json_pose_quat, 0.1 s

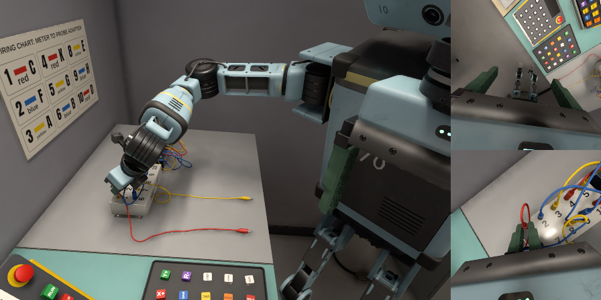R 537 -478 83, 23 -52 -83, -91 -41 0, 11. L 486 115 416, 0 -1 -100, 0 -100 1, 110. Base. Camera 696 134 587, -56 -63 -53, -77 63 7
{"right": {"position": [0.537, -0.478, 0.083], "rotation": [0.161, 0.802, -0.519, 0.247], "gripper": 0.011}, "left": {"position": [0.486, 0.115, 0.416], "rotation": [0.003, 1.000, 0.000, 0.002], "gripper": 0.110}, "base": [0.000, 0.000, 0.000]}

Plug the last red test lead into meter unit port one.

{"right": {"position": [0.538, -0.478, 0.083], "rotation": [0.180, 0.759, -0.580, 0.234], "gripper": 0.000}, "left": {"position": [0.486, 0.115, 0.417]}}
